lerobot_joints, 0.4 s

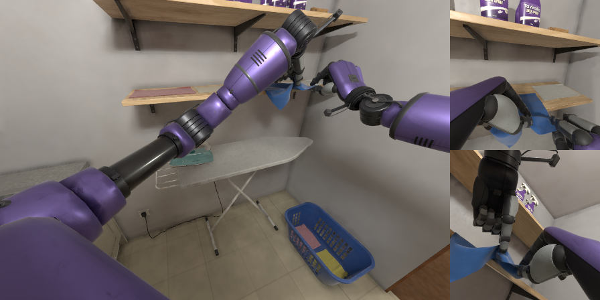R joints 104 28 -96 78 -34 -26 129, 1113 -39 1348, 82 47 -34, 30 16 94, 0, tips 26 69 219, 29 92 220, 11 79 110, -18 75 98, -39 73 89. L joints 93 3 -44 69 14 -91 90, 1070 53 1369, 59 -37 -72, -69 -69 -21, 0, tips 26 -70 218, 30 -94 221, 11 -78 113, -18 -74 100, -38 -72 90. Torso joints 398. Camera 144 37 1458, 78 36 -51, 41 -91 -1
{"right_j1.pos": 104.0, "right_j2.pos": 27.6, "right_j3.pos": -95.7, "right_j4.pos": 77.5, "right_j5.pos": -33.9, "right_j6.pos": -25.9, "right_j7.pos": 129.2, "right_grip.pos": 0, "right_thumb_x.pos": 26.2, "right_thumb_y.pos": 69.4, "right_thumb_z.pos": 218.7, "right_index_x.pos": 28.7, "right_index_y.pos": 91.8, "right_index_z.pos": 220.3, "right_middle_x.pos": 11.1, "right_middle_y.pos": 78.8, "right_middle_z.pos": 109.6, "right_ring_x.pos": -17.9, "right_ring_y.pos": 75.1, "right_ring_z.pos": 98.0, "right_little_x.pos": -39.0, "right_little_y.pos": 73.2, "right_little_z.pos": 88.9, "left_j1.pos": 93.3, "left_j2.pos": 2.9, "left_j3.pos": -44.0, "left_j4.pos": 69.1, "left_j5.pos": 13.8, "left_j6.pos": -90.7, "left_j7.pos": 90.4, "left_grip.pos": 0, "left_thumb_x.pos": 26.0, "left_thumb_y.pos": -69.9, "left_thumb_z.pos": 218.0, "left_index_x.pos": 29.5, "left_index_y.pos": -94.4, "left_index_z.pos": 220.6, "left_middle_x.pos": 11.0, "left_middle_y.pos": -78.0, "left_middle_z.pos": 112.6, "left_ring_x.pos": -17.5, "left_ring_y.pos": -73.8, "left_ring_z.pos": 99.6, "left_little_x.pos": -38.5, "left_little_y.pos": -72.4, "left_little_z.pos": 90.3, "t1.pos": 397.7}

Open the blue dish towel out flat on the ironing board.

{"right_j1.pos": 104.1, "right_j2.pos": 27.6, "right_j3.pos": -95.7, "right_j4.pos": 77.5, "right_j5.pos": -33.9, "right_j6.pos": -25.9, "right_j7.pos": 129.2, "right_grip.pos": 0, "right_thumb_x.pos": 29.3, "right_thumb_y.pos": 103.4, "right_thumb_z.pos": 205.7, "right_index_x.pos": 34.7, "right_index_y.pos": 59.3, "right_index_z.pos": 206.7, "right_middle_x.pos": 11.1, "right_middle_y.pos": 78.6, "right_middle_z.pos": 109.7, "right_ring_x.pos": -17.5, "right_ring_y.pos": 75.1, "right_ring_z.pos": 97.6, "right_little_x.pos": -38.2, "right_little_y.pos": 73.2, "right_little_z.pos": 89.0, "left_j1.pos": 93.3, "left_j2.pos": 2.9, "left_j3.pos": -44.0, "left_j4.pos": 69.1, "left_j5.pos": 13.8, "left_j6.pos": -90.7, "left_j7.pos": 90.4, "left_grip.pos": 27, "left_thumb_x.pos": 26.9, "left_thumb_y.pos": -32.7, "left_thumb_z.pos": 217.6, "left_index_x.pos": 26.8, "left_index_y.pos": -130.5, "left_index_z.pos": 219.0, "left_middle_x.pos": 11.1, "left_middle_y.pos": -76.1, "left_middle_z.pos": 130.3, "left_ring_x.pos": -17.5, "left_ring_y.pos": -72.1, "left_ring_z.pos": 109.8, "left_little_x.pos": -38.1, "left_little_y.pos": -69.6, "left_little_z.pos": 99.3, "t1.pos": 397.7}
